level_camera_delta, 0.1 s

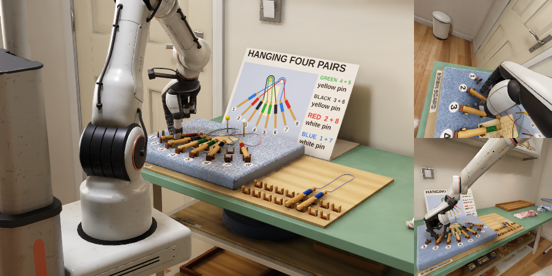R -100 640 1884, 2 100 -8, -30 8 95, 10, tips 22 44 177, 22 89 178, 9 62 103, -14 58 88, -30 56 80. Camera 713, 0 33 94, 100 0 0

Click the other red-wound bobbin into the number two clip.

R500500500500500500501t500499500i499500500m499500502r500500503l500500501
